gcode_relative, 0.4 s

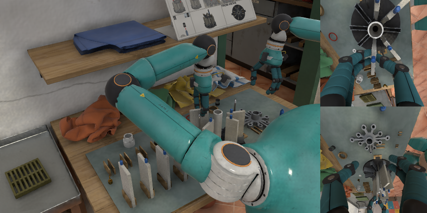R 428 -251 188, 0 26 -97, -100 0 0, 69, tips 0 -44 146, 12 42 147, -12 43 146. L 429 36 185, 3 0 -100, -92 39 -3, 4, tips 0 11 145, 12 -10 146, -12 -10 146. Base. Camera -257 574 753, 74 -41 -53, -51 -86 -6

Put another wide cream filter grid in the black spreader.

T1 G91 G1 X0.0 Y0.0 Z0.0 A0.0 B0.0 C0.0 S69.6
T2 G91 G1 X-0.6 Y-0.6 Z-5.0 A0.0 B0.0 C0.0 S0.0
